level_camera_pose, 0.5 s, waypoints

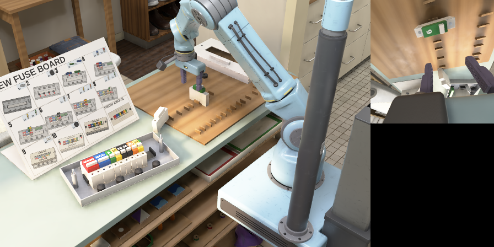R -10 832 1383, 0 100 0, 71 0 -70, 60. Base. Camera 948, -1 59 81, 100 1 0
R498708596500600500571500430060 B500500500

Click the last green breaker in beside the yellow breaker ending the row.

R504708607500600499574500432060
